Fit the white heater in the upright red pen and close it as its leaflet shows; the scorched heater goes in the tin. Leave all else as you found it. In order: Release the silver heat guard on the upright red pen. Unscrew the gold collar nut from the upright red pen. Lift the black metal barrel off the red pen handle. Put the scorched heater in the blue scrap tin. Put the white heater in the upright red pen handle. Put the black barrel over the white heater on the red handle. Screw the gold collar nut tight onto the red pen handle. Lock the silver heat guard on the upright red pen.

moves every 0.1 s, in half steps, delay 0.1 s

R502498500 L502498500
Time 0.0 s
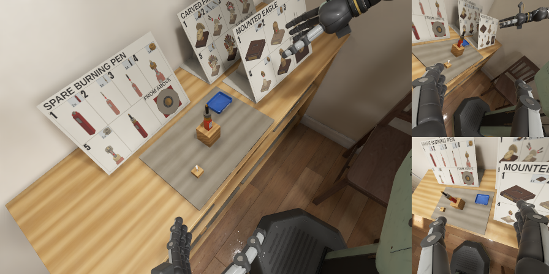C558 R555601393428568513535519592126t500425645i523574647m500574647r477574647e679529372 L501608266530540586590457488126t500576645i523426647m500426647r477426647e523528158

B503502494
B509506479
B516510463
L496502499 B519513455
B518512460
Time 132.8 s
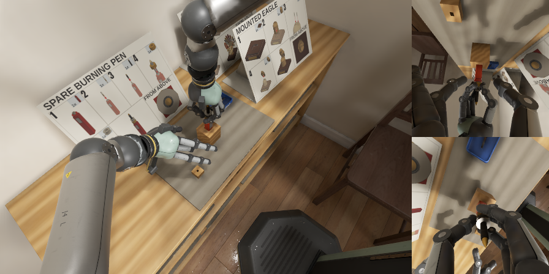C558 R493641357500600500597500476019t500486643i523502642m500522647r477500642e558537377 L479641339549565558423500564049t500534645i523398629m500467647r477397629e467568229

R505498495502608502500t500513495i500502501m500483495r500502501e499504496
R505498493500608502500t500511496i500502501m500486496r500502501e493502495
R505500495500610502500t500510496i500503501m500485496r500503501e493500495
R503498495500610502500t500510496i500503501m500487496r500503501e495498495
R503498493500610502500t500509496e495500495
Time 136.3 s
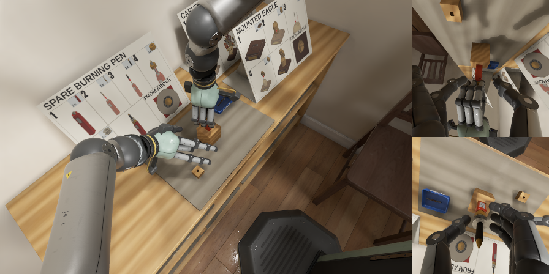C558 R494641357500600500485500401036t500472645i523525647m500526647r477524647e554526372 L479641339549565558423500564049t500534645i523398629m500467647r477397629e467569229

R504500501500390498500e498506498
R502498500500390500500e497504496
R502498500498390500500e497502496
R504498499498390498500e497506496
R504498499500392498500e498506498
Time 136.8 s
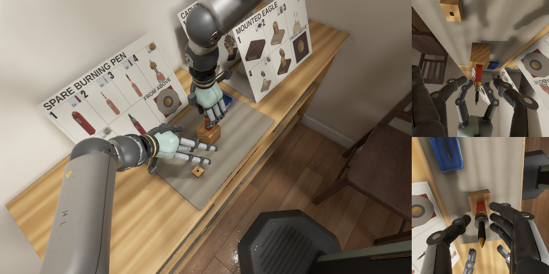C558 R493641357500600500578500437035t500473645i523525647m500526647r477525646e554526373 L479641339549565558423500564049t500534645i523398629m500467647r477397629e467568229

R504498499500392500500t500502500i500498500m500497500r500499500e497500496
R502496500498390500500t500503499i500499500m500498499e497498496
R504498499498392498500t500509497i500495499m500495498r500496499e497506496
R504500499500392498500t500502500i500499500m500499500r500498500e498512498
R502498502500390498500t500505499i500497499m500497499r500498499e498510498
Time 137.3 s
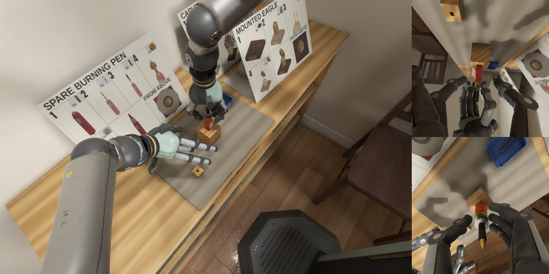C558 R494641357500600500594500534027t500477644i523522646m500522646r477523646e554526373 L479641339549565558423500564049t500534645i523398629m500467647r477397629e467568229

R502498502498390498500t500498502i500500501m500501501r500500501e498504498
R504498499498390498500t500502501i500496501m500497501r500497501e498502498
R504498499498392500500t500503501m500497501r500494501
R504498499500398500500t500504500i500495500m500495500r500495500
R502498502500436500500t500505500i500494500m500494500r500494500
